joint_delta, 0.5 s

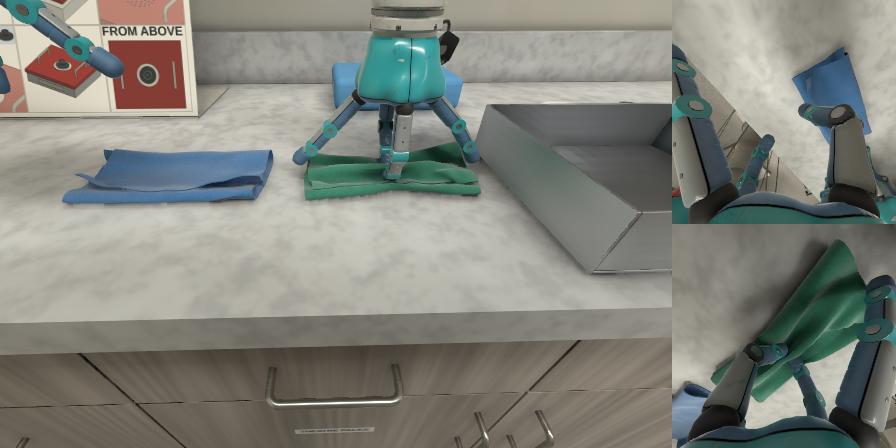R joints 77 28 -73 88 -99 87 71, 456 -57 14, 0 0 -100, -100 -5 0, 3, tips 0 -4 122, 94 0 110, 0 13 123, -97 0 107. L joints 87 73 -78 125 -81 82 85, 372 254 117, 0 0 -100, 96 27 0, 41, tips 0 30 123, 101 0 104, 0 -25 123, -93 0 111. Torso joints 484. Base. Head 0 39. Camera 162 0 168, 78 0 -63, 0 -100 0

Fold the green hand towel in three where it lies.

R503503502502503504501497t500502499i500500501m500490497r500500499 L500500500500500500500501t500500500i500500500m500500500r496500496 B500500500
